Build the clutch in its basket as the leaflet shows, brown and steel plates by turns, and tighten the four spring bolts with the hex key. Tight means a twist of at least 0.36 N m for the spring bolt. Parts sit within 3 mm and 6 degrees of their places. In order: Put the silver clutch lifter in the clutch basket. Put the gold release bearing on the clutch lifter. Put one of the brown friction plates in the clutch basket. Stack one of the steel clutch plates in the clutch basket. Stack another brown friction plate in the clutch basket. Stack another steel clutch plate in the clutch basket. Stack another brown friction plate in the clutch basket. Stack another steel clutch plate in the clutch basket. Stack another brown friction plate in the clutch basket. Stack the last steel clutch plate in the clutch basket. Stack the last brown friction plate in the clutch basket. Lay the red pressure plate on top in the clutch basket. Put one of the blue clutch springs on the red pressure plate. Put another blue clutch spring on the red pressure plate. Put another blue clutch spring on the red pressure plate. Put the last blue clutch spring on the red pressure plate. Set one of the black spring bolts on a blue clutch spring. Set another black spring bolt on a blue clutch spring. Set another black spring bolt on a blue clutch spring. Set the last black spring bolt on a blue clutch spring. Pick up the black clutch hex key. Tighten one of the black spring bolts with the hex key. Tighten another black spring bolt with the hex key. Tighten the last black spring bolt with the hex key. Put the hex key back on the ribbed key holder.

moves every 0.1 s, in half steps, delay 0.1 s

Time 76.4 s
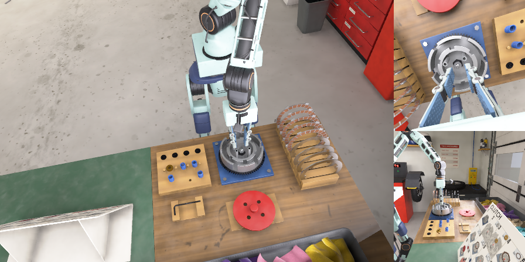C551 R506694390503600497400502491029e531567456

R420480490502544500500e490506482
R410502486502550500500
R406502486500554500500
R404500488500554500500
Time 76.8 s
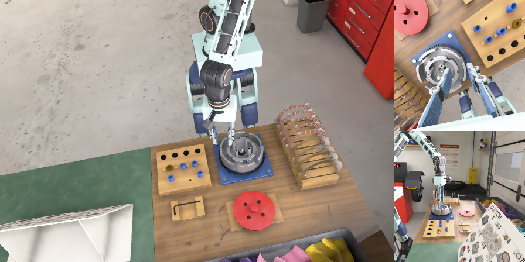C551 R488689390502600497403503523038e527566455

R404502490500552500500
R404502488500552502500e479526455
R406500488500550502500e479530455
R408498486498550500500e471530457
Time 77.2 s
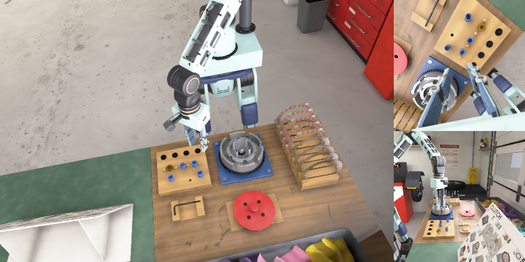C551 R466689389501600497420502560038e522571445

R406500486498552500500
R410506488500550502500
R418518490500546502500
R436544492500534500500
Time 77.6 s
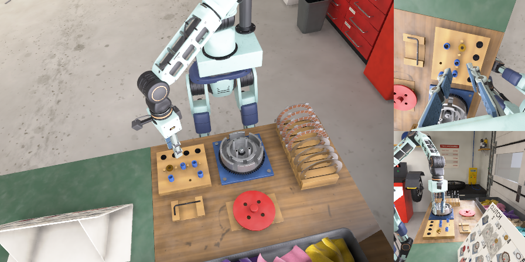C551 R447690388499600497448502586038e514579435

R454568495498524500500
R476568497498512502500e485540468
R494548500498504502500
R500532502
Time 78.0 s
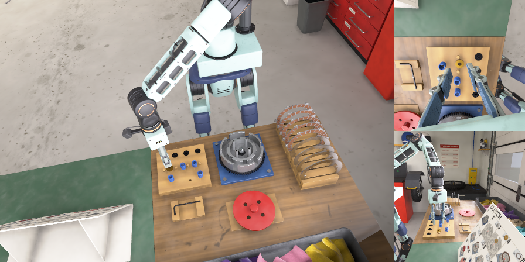C551 R439703388499600497462503593038e507588427

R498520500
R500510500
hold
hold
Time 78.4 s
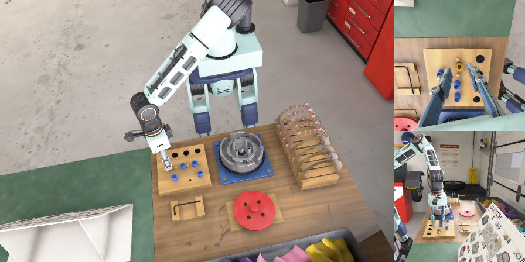C551 R438707388499600496463503593038e507590425

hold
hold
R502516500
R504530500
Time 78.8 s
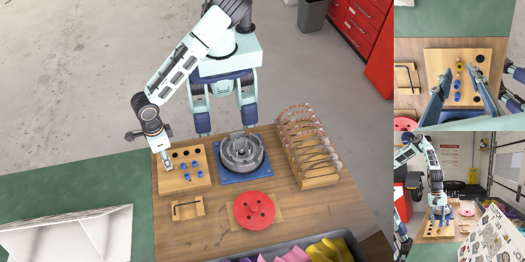C551 R439707388498600496462503593038e507590425

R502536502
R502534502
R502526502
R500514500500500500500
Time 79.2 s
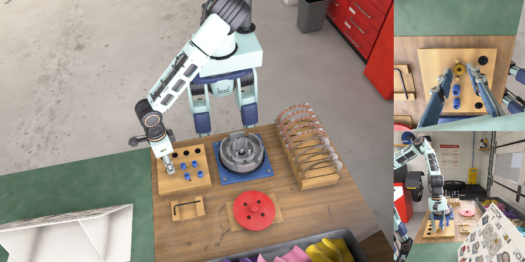C551 R439714388498600496462503593038e506593423

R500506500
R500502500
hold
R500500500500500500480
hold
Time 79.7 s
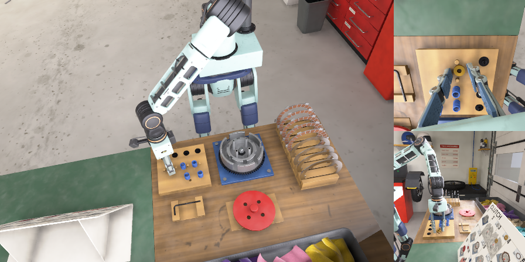C551 R439716388499600496462503593038e506594423

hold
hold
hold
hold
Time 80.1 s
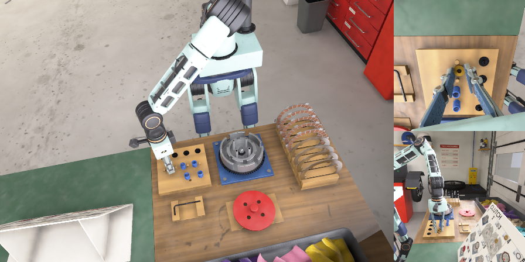C551 R439716388499600496463503593025e505594422

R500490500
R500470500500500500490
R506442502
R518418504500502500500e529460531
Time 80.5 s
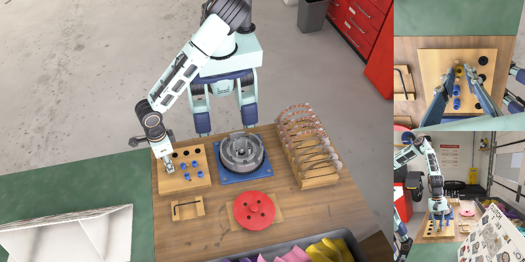C551 R439713388498600496462503593025e506593423

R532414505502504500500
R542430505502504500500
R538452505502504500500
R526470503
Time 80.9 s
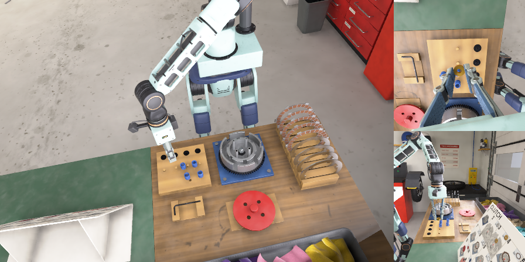C551 R445696389498600496464503593025e513583431

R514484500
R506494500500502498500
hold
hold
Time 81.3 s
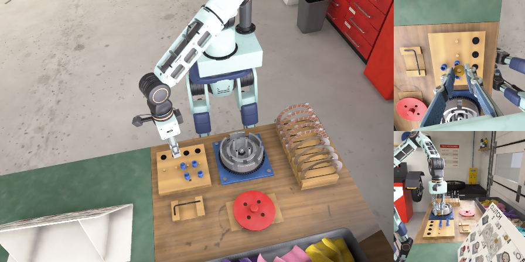C551 R449692389498600497466502594025e516581434

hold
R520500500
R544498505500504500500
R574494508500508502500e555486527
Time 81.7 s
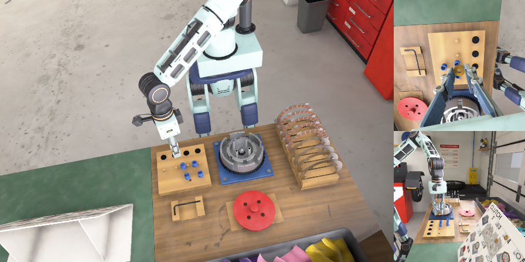C551 R451692390499600497466503594025e517580434

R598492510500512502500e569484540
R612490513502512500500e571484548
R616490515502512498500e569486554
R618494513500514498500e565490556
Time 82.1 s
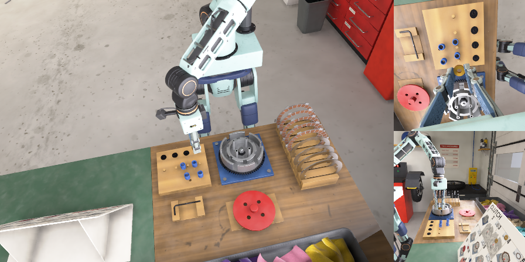C551 R470690392497600496474503596025e530577443

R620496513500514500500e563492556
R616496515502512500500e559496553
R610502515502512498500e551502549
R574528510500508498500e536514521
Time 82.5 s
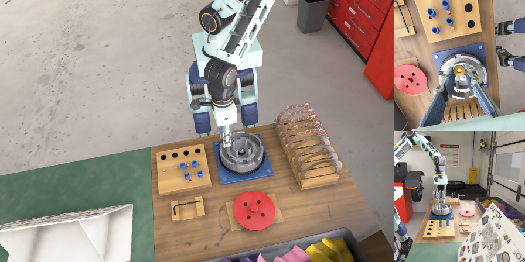C551 R497689396497600497484503599025e544575456

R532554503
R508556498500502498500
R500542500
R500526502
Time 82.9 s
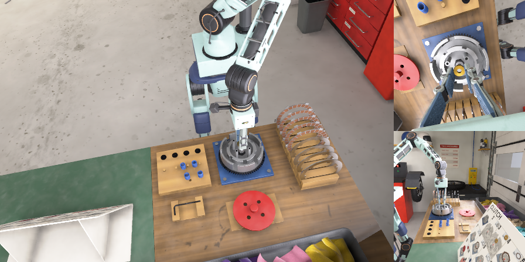C551 R507698397497600497488502599025e550579456

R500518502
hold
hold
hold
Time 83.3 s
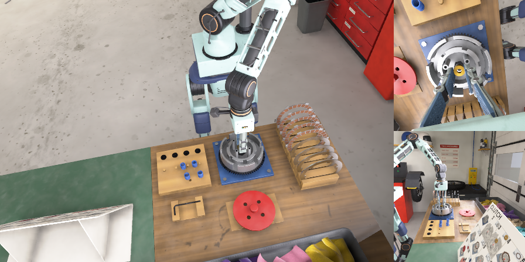C551 R507702397498600497488503599025e550580454

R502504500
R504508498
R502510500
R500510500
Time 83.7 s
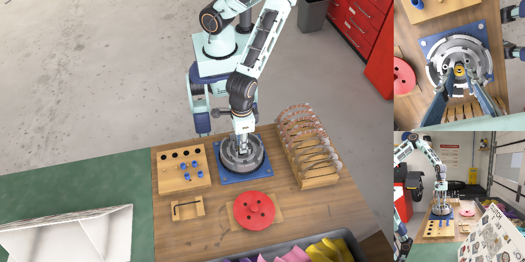C551 R508703397498600497488503599025e550581454

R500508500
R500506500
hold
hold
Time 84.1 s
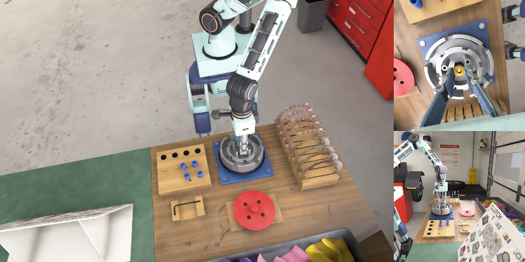C551 R508705397498600497488503599025e550582453

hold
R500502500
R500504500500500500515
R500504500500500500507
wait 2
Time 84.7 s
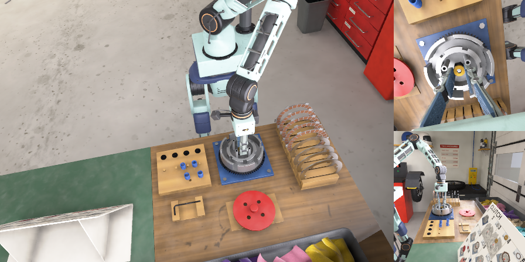C551 R508705397498600497488503599025e550582453

hold
hold
hold
hold
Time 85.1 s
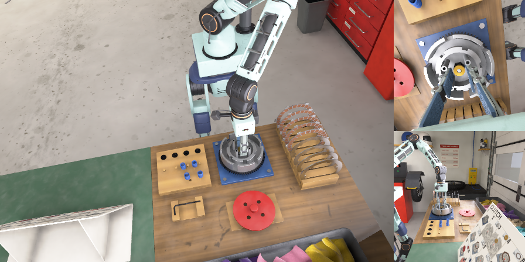C551 R508706397498600497488503599032e550582453

R500496500
R500480500
R502456502
R506424504e499468542
R520404510500500500482e501462560
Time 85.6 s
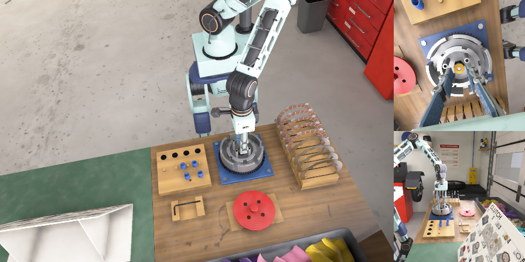C551 R508701397498600497488503599032e550579455

R553416529e510462578
R585444550e520470591
R605462561e524478599
R607472563e522488593
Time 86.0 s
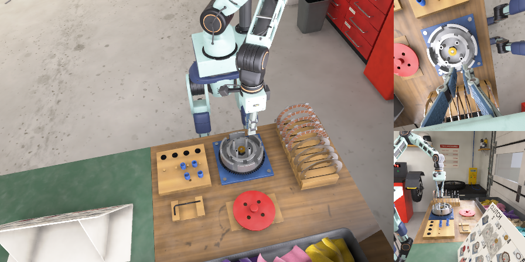C551 R519683403498600496488504599014e552571472

R607476561e520492589
R609476563e516496586
R608476565e512502582
R601484558e510506568
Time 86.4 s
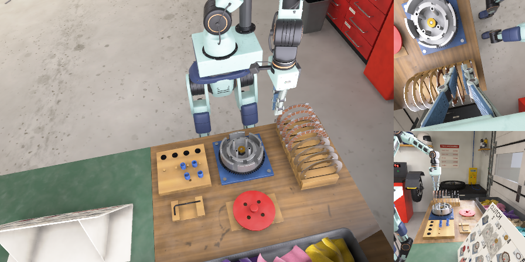C551 R542677417497600496488504599014e556569493

R577516544e517514538
R547546527e524520511
R522554511e520520492
R504542502e514514486
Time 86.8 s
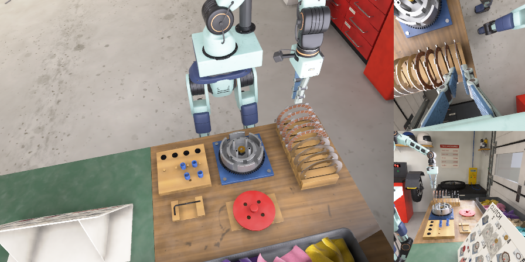C551 R559680427497600496488503599014e560572503

R498530500
R500518500
R500510500
hold
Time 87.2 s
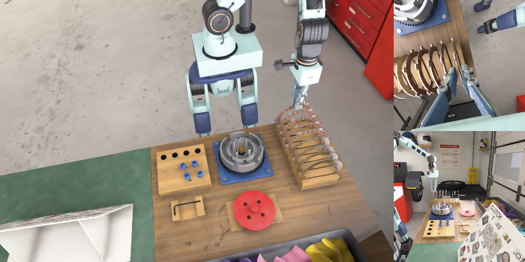C551 R560687427497600497488503599014e563574501

hold
hold
R500500500500500500486
hold
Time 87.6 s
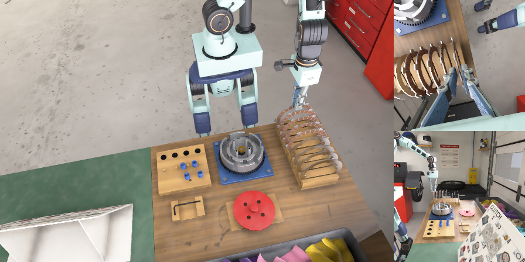C551 R560687427498600497488503599014e563574501

hold
hold
hold
hold
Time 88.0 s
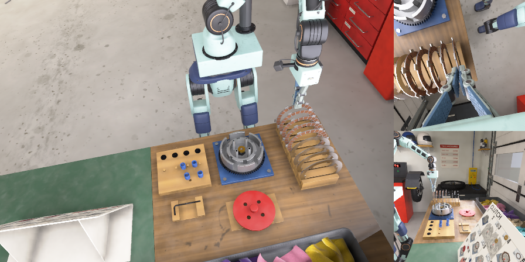C551 R560688427498600497488503599003e563574501

R500488500
R500466500
R502434500
R502402502
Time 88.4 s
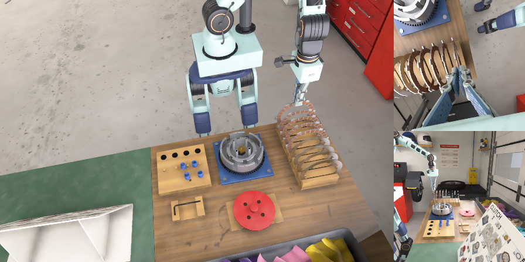C551 R560682427498600497488503599002e561573502

R500380500e461470529
R500372500e463474525
R498384496e468478513
R490408488e476484497
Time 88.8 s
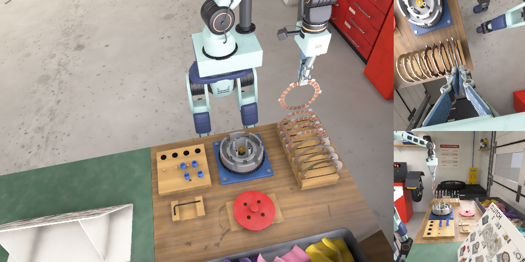C551 R560656427498600496488504599002e553566509

R486434484e484488488
R488460486e492492486
R492480490e496496490
R496494494e498500494
